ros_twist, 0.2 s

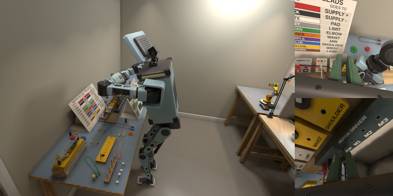R 411 -182 79, -41 33 -85, -64 -77 0, 11. L 454 -84 283, 68 -21 -70, -19 -98 10, 11. Base. Camera -75 1257 995, 11 -86 -49, -98 -17 8

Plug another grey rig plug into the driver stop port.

right_twist: {linear: {x: 0.000, y: 0.002, z: -0.007}, angular: {x: 0.00, y: 0.00, z: 0.00}}
right_gripper: {position: 0.000}
left_twist: {linear: {x: 0.000, y: 0.000, z: 0.000}, angular: {x: 0.00, y: 0.00, z: 0.00}}
left_gripper: {position: 0.000}
cmd_vel: {linear: {x: 0.000, y: 0.000}, angular: {z: 0.00}}
